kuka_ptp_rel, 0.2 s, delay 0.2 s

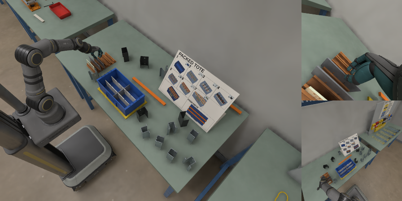R joints -21 16 2 109 -37 25 54, 513 160 81, 1 1 -100, 100 -2 1, 11, tips 12 27 104, 18 51 105, 3 51 105. Torso joints 505. Base. Camera 135 -785 1031, 36 38 -85, 73 -68 0

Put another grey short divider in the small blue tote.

PTP_REL {A1 -1.06, A2 0.96, A3 -1.07, A4 0.57, A5 -1.76, A6 -1.28, A7 2.20}
GRIP(11.6)
